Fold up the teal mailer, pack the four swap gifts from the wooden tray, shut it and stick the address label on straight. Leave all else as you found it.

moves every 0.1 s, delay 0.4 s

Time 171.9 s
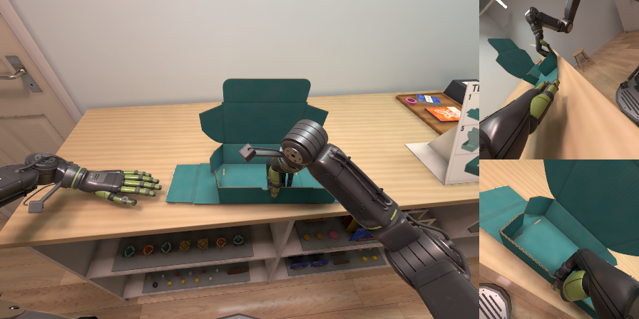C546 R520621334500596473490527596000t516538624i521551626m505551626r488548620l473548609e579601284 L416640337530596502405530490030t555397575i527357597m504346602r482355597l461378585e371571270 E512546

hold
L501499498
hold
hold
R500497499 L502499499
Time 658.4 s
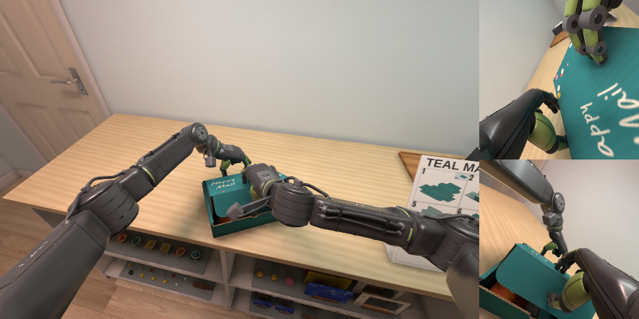C542 R505617348489592537473461588046t515516624i524577625m506577625r490540562l478540557e593592293 L494637383508600503407509465051t515486624i523421625m506421625r490460566l478461560e435585308 E500541

Rl501500499
Rr500501499 Li501500501
hold
R500502500501500501500r500501499
R500504499503500501500r500500499l500501499
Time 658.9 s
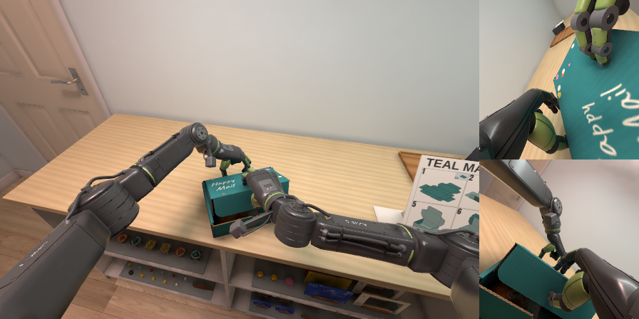C542 R505619348486587547474451583044t515518624i524576625m506577625r490540562l478540557e594596289 L494637383508600503407508465051t515486624i524421625m506421625r490460566l478461560e435585308 E500541

R501506498504500501500
R501507498504500501500r500500498
R501508498504500501500l500500499e501505496 Li502501499
R501508498504501501500 Le500497501
R500508498504501501500
R500508498503500501500
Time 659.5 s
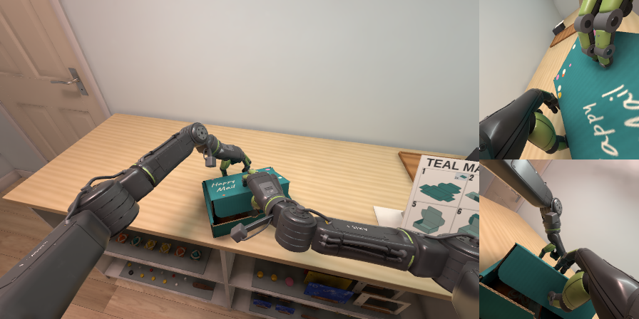C542 R506621347484585550475448581043t515518624i524576625m506577625r490541561l479540555e595598287 L494637383508600503407509465051t515486624i524420626m506421625r490460566l478461560e435585308 E500541

R500506499503500500500l500500499
R500504500502500500500r500501499 Li501501500
hold
R500501501
hold
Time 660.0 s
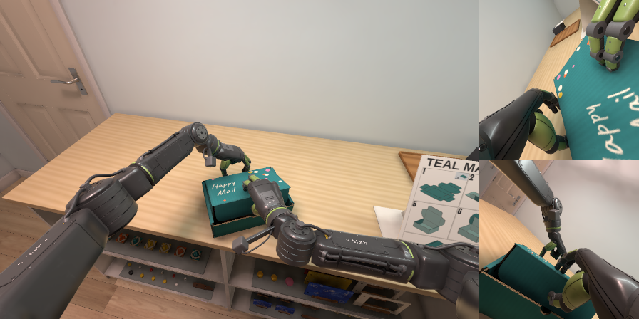C542 R506624346483582555476442578044t515518624i524576625m506577625r490541559l479540554e596601284 L494637383508600503407508465051t515486624i524421625m506421625r490460566l478461560e435584308 E500541

Li500500501
Rt500503500
R500500499498501499500t500501500
R501500498495501498500t500499500i500501500m500501500
R501499498493500497500t500497500i500503500m500503500
R501499497491500497500t500500499i500501500m500501500
